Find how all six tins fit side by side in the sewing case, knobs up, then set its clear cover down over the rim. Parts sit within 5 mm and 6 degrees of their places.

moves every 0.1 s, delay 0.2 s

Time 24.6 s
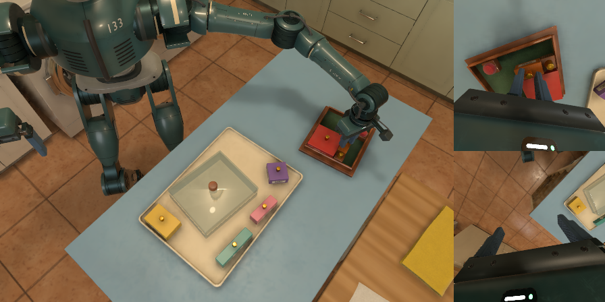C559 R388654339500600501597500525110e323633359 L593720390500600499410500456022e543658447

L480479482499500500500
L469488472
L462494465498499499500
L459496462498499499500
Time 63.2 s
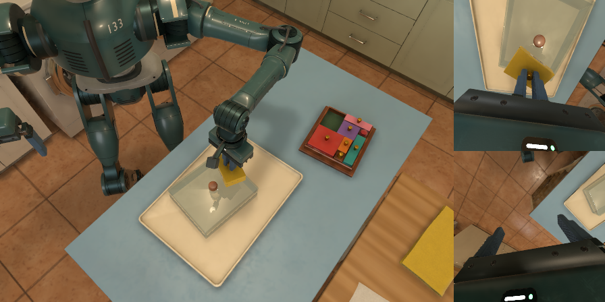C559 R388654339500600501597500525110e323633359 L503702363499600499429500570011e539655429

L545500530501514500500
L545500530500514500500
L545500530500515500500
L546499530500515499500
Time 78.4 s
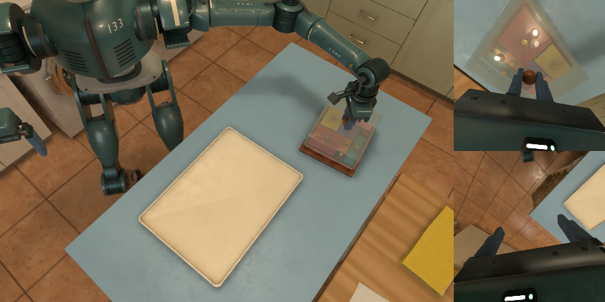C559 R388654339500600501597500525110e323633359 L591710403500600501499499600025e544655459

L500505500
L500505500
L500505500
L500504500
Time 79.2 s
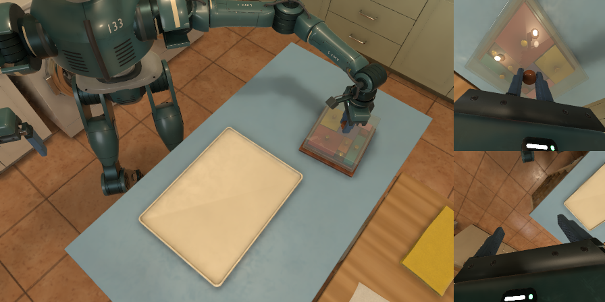C559 R388654339500600501597500525110e323633359 L591715403500600501499499600025e543656459

L500501500
L500501500
L500501500500500500500
hold
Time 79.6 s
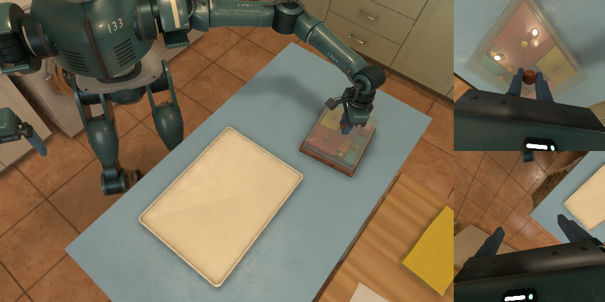C559 R388654339500600501597500525110e323633359 L591716403500600500499500600025e543656459

hold
L500499500
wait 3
L500500500500500500515
L500500500500500500512
hold
hold
L500497500500500500523
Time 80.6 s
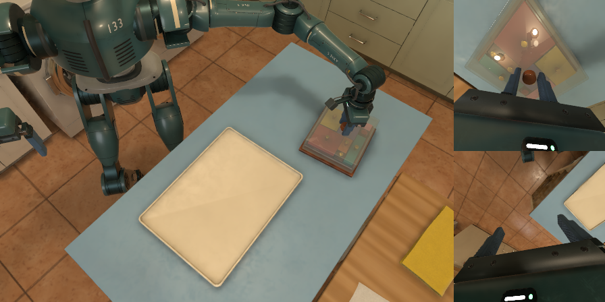C559 R387654339500600501597500525110e323633359 L591716403500600500499500600037e543656459

L500488500
L499475501
L496461502
L489454505
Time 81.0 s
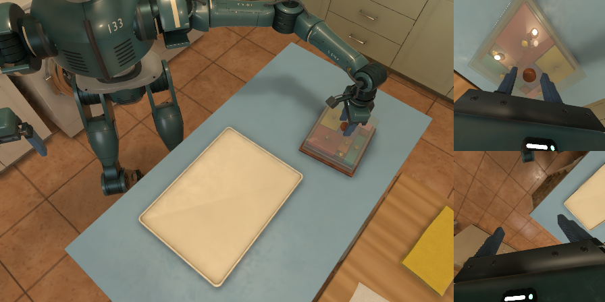C559 R388654339500600501597500525110e323633359 L591712403500600500499500600053e543656459

L479456508
L474464511
L474476511
L479486509
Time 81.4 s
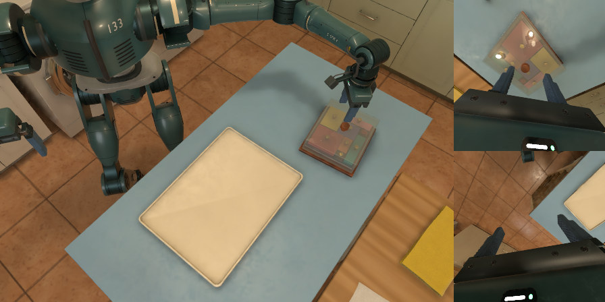C559 R387654339500600501597500525110e323633359 L585694405500600500499500600060e543653464

L486494505
L493497502
hold
hold
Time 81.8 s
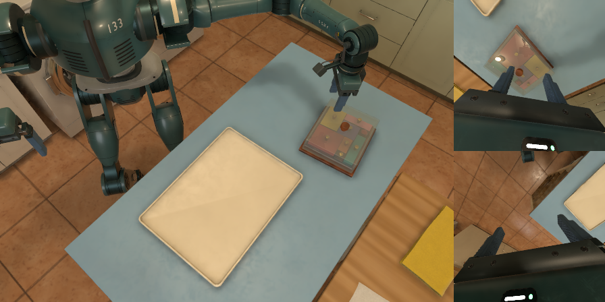C559 R387654339500600501597500525110e323633359 L577689408500600500499500600060e542651472

hold
hold
hold
hold
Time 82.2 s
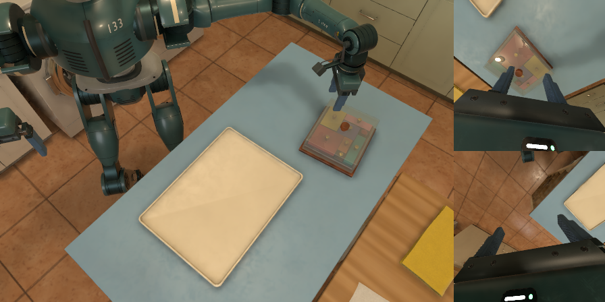C559 R387654339500600501597500525110e323633359 L577689409500600500499500600060e542651472

hold
hold
hold
hold
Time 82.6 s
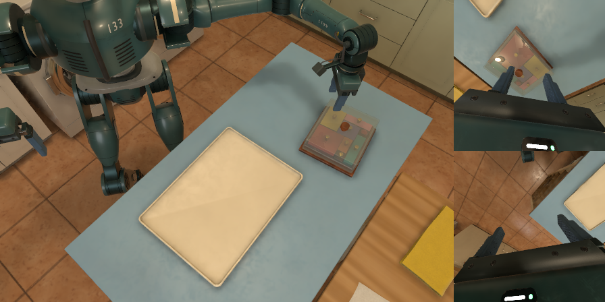C559 R387654339500600501597500525110e323633359 L577689409500600500499500600060e542651472

done
